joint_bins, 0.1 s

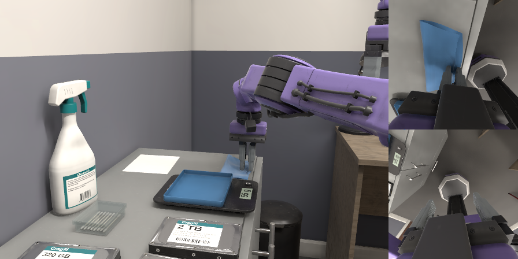R joints 142 28 76 108 102 108 -141, 356 -40 257, 0 0 -100, 0 -100 0, 94. L joints 98 6 66 44 -39 -96 16, 648 84 17, 0 1 -100, -74 -67 -1, 13. Torso joints 628. Camera -69 699 337, 83 -51 -23, -53 -85 0

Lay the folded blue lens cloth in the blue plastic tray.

128 128 128 128 128 128 128 255 131 129 128 129 130 126 130 34 128
